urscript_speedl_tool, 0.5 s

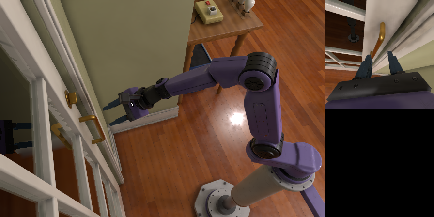R -146 694 382, -80 59 -10, -42 -43 80, 44. Camera 1770, 3 86 51, 100 -4 0

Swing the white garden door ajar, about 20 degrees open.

speedl(in_tool([-0.046, -0.039, 0.085, 0.28, -0.27, 0.59]), a=5)
rq_move(136)
